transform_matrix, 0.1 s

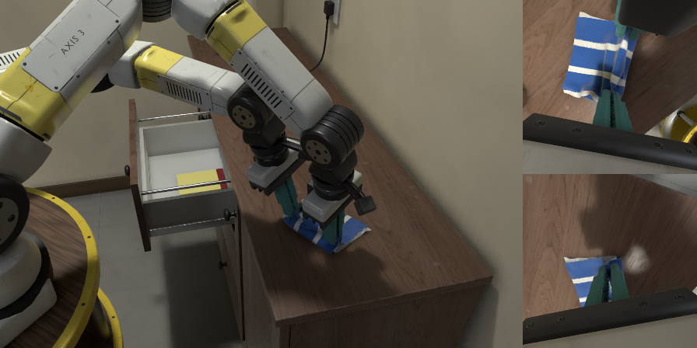R 531 -481 264, 24 1 -97, -95 21 -23, 7. L 556 -375 263, 21 -19 -96, -95 21 -25, 3. Camera -87 -698 884, 68 42 -60, 52 -85 0
right matrix: -0.207 -0.949 0.239 0.531 -0.977 0.214 0.006 -0.481 -0.057 -0.232 -0.971 0.264; gripper: 0.007
left matrix: -0.250 -0.946 0.207 0.556 -0.958 0.212 -0.192 -0.375 0.138 -0.246 -0.959 0.263; gripper: 0.003

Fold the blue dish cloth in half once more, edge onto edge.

right matrix: -0.207 -0.951 0.230 0.533 -0.977 0.214 0.003 -0.481 -0.052 -0.225 -0.973 0.270; gripper: 0.005
left matrix: -0.257 -0.946 0.197 0.558 -0.956 0.219 -0.197 -0.376 0.143 -0.239 -0.960 0.269; gripper: 0.000
